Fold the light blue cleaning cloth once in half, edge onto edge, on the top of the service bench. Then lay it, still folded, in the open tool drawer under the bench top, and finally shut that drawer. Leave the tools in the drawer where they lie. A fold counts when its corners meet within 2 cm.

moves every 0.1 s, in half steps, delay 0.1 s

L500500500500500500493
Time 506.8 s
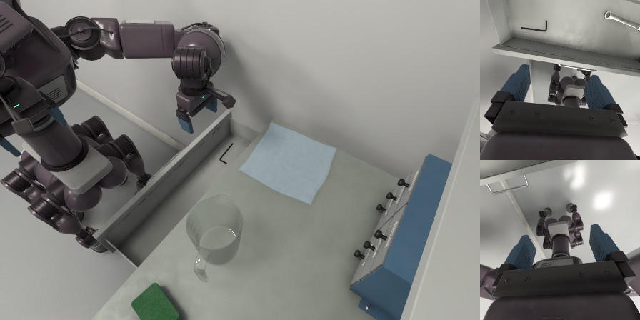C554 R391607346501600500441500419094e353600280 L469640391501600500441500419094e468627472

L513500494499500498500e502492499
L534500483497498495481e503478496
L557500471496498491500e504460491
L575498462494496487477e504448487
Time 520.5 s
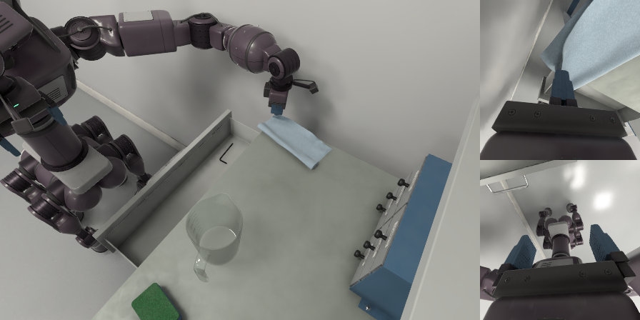C554 R391607346501600500441500419094e353600280 L528656417500600500476500403000e467621478

L500494500
hold
hold
L502500495500492500510
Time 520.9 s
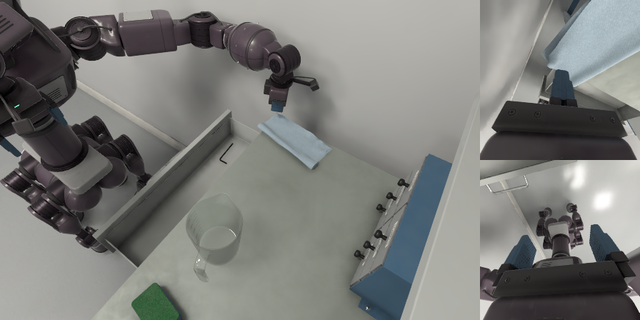C554 R391607346501600500441500419094e353600280 L528655417500600500476500403000e467621478

L504502491500482500512
L504502487500476500500
L504500485500470500520
L503500483500468500500
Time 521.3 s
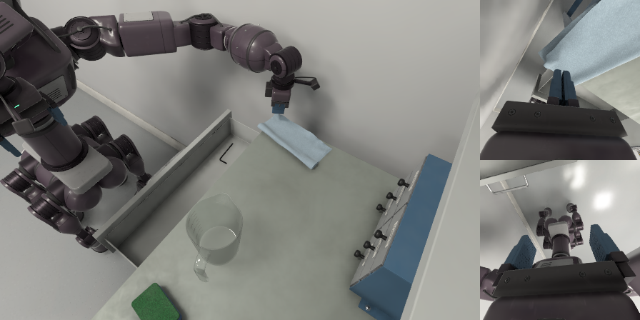C554 R391607346501600500441500419094e353600280 L529655414499600500496500400020e468622475

L504502482500466500512
L504502482500466500500
L504500482499466498507
L504500482499466498500
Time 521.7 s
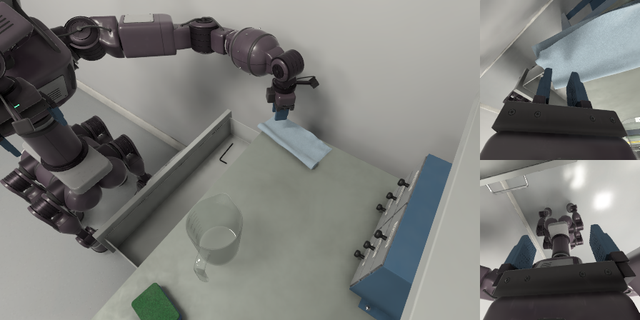C554 R391607346501600500441500419094e353600280 L530656410500600500522500403035e469623471

L504502482500466500508
L504504482500466500500
L504506482500466500505
L504510482500466500500e501500479
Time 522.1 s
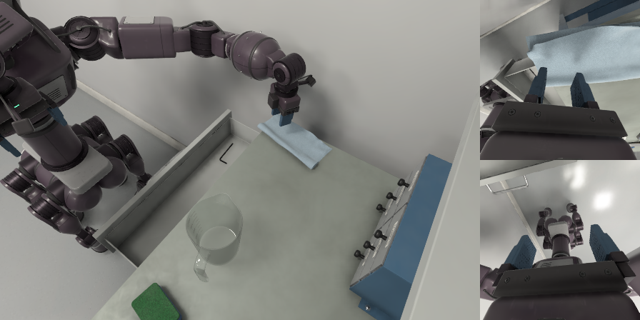C554 R391607346501600500441500419094e353600280 L531656407500600499544500410048e469624467

L504516482502466499500e502500481
L505522484502470499500
L504532487500474500500
L504528491500480500500
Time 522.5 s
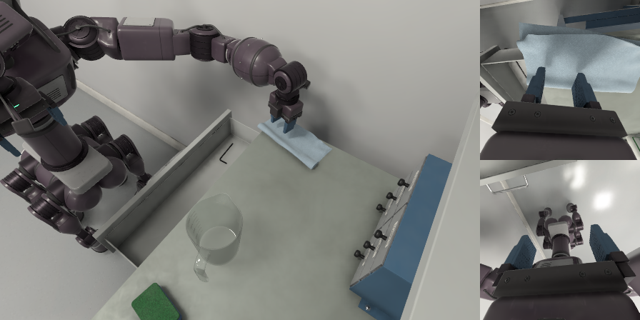C554 R391607346500600500441500419094e353600280 L532661403500600500564500423048e469625463

L502518495499486498503
L500508496499492498500
hold
hold
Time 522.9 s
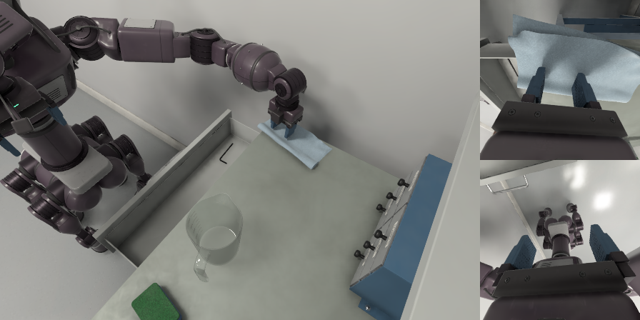C554 R391607346501600500441500419094e353600280 L532664402500600500569500428051e469626462

hold
hold
hold
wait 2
L500504500
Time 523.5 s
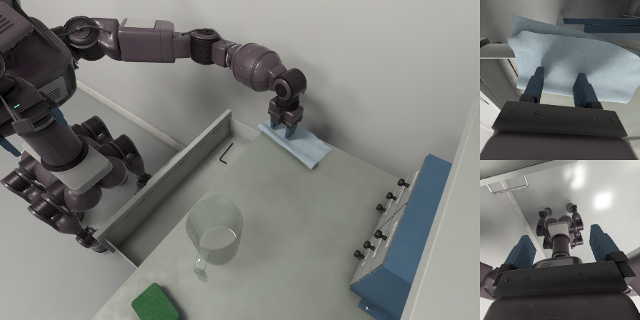C554 R391607346501600500441500419094e353600280 L532664402501600500569500428051e469626462

L500508500
L500510500
L500508500
L500508500
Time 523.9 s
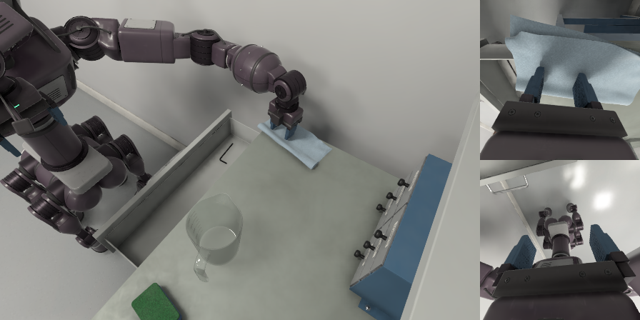C554 R391607346501600500441500419094e353600280 L532666402500600500569500427051e469627462

L500510500
L500510500500500500497
L500500500500500500509
hold
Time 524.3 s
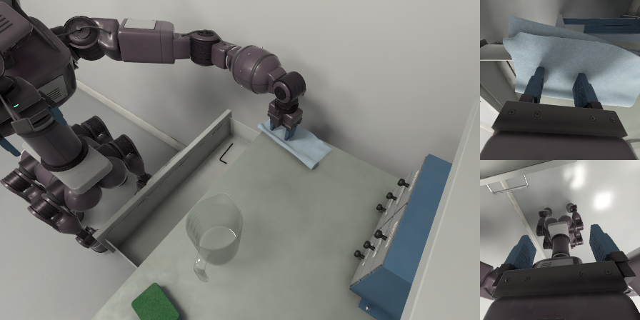C554 R391607346501600500441500419094e353600280 L532666402501600500569500427050e469628462

hold
hold
hold
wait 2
L501502493500496500500
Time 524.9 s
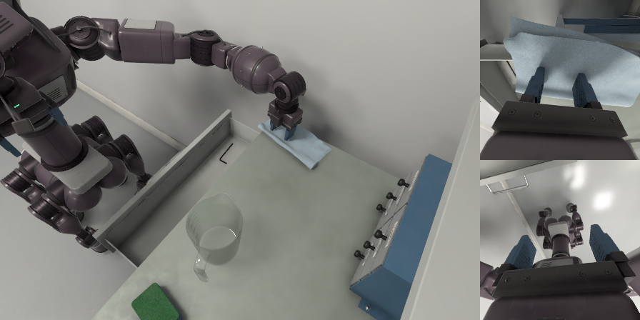C554 R391607346501600500441500419094e353600280 L532666402501600500569500427050e469628462

L503502483500492500500
L504502476501490502500
L503504474501490502500
L503504474500490500500
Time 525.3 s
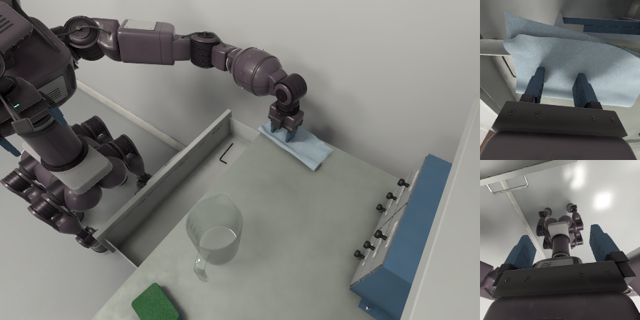C554 R391607346501600500441500419094e353600280 L533666399500600500573500432050e469628457

L503504474500490500500
L503504474500490500500
L503504474500490500500
L502504477500490500500
